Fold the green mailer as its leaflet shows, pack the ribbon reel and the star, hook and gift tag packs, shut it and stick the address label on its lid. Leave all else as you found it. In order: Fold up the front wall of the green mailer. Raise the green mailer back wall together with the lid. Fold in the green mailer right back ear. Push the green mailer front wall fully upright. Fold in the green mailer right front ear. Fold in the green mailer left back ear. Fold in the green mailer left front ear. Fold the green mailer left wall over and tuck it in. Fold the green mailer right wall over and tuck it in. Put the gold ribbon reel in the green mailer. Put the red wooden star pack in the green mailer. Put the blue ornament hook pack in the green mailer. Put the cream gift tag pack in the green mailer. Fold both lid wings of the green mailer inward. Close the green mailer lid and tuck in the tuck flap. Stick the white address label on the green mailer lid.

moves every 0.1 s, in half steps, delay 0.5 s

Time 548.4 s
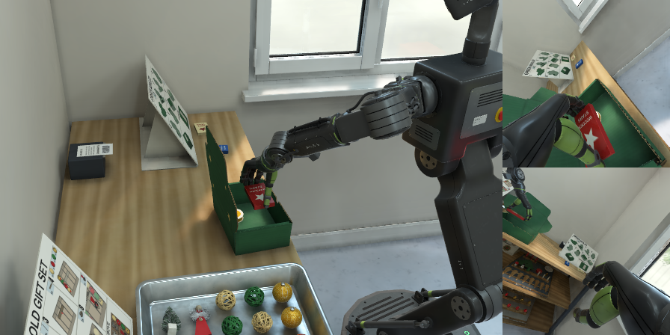C530 R635694707443582500418443499046t515516625i521577625m504577625r487578622l473580609e752686690 L515710582484599495530500405094t514512623i521403625m504402625r487403622l472410609e577620523

L503538501
L501518502
L501504502
hold
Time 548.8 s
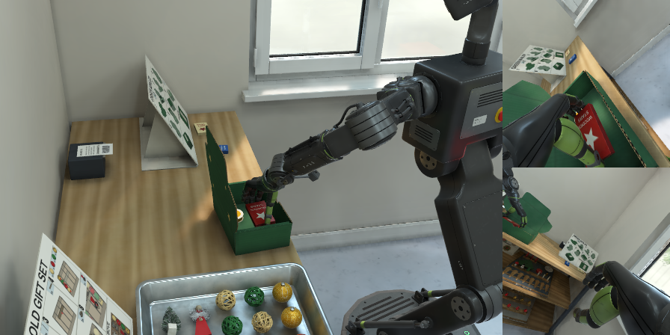C530 R635694707443582500418443499046t515516625i521577625m504577625r487578622l473580609e752686690 L516726582484599495531500405094t514512623i521403625m504402625r487403622l472410609e571628524

L503498501
hold
L501502502
L500506500
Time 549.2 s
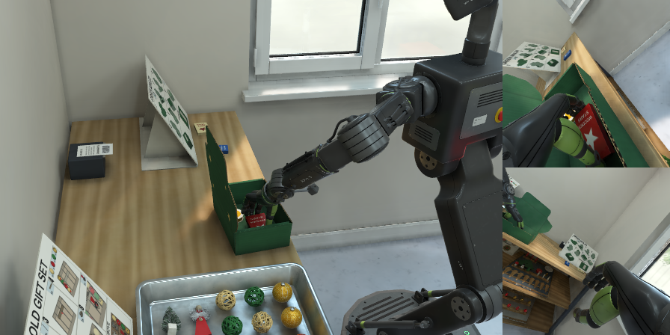C530 R635694707443582500418443499046t515516625i521577625m504577625r487578622l473580609e752686690 L516735582484599495531500405094t514512623i521403625m504402625r487403622l472410609e568634525

L498508501
L498510501
L501510502499500498500
L501496502500500500500
hold
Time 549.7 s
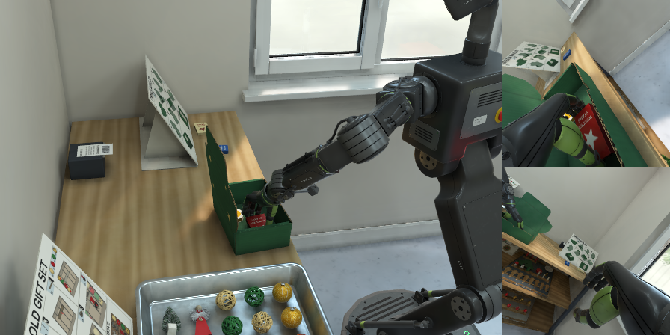C530 R635694707443582500418443499046t515516625i521577625m504577625r487578622l473580609e752686690 L516735582484599495531500405094t514512623i521403625m504402625r487403622l472410609e568634525

hold
hold
hold
hold
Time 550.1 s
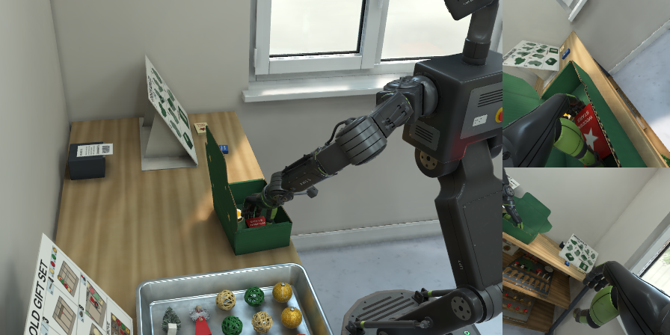C530 R635694707443582500418443499046t515516625i521577625m504577625r487578622l473580609e752686690 L516737582484599494531499405095t514512623i521403625m504402625r487403621l472410609e567636525

Lt501481504i499511501m500506500
L503500501499500498500t500493502i500504500m500502500r500501500
Lt500501500i500499500m500499500r500499500l500499500
L501498502t500502499i500497500m500497500r500497500l500497499
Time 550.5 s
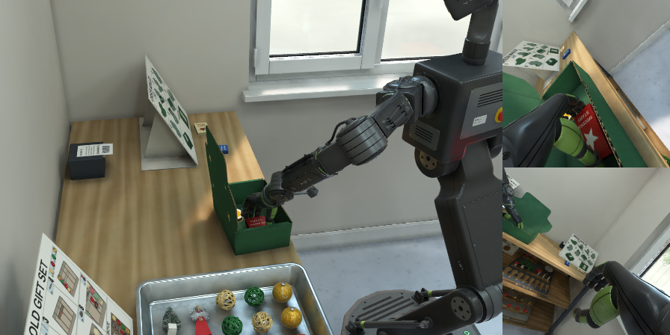C530 R635694707443582500418443499046t515516625i521577625m504577625r487578622l473580609e752686690 L516737582484599495531500405095t514512623i521403625m504402625r487403621l472410609e567636525

Lt500504498i500495500m500495500r500495500l500495498
Lt500503498i500493500m500493500r500493500l500487494
Lt500502499i500496500r500494500
Lt501497502i500498500r500496500l500492496
Ll500496498
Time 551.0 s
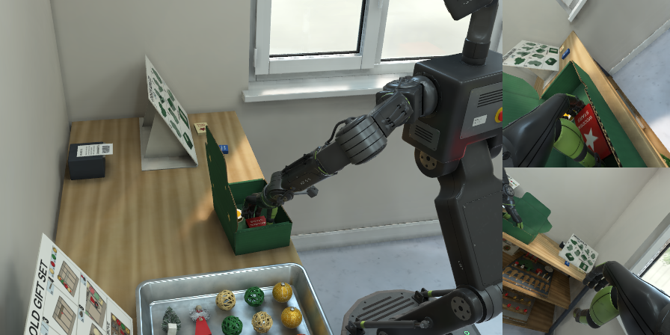C530 R635694707443582500418443499046t515516625i521577625m504577625r487578622l473580609e752686690 L516737582484599494531499405096t514513623i521402624m504402625r487402621l472410609e567635525

Lt500496502
hold
Lt500498501
hold
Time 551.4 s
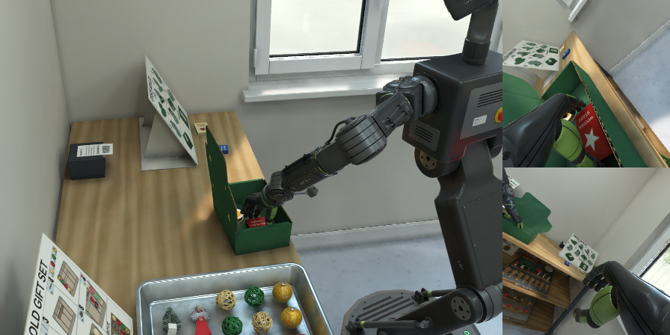C530 R635694707443582500418443499046t515516625i521577625m504577625r487578622l473580609e752686690 L516737582484599494531500405096t514517621i521394624m504395625r487395621l472399604e567635525

hold
hold
hold
L499500503
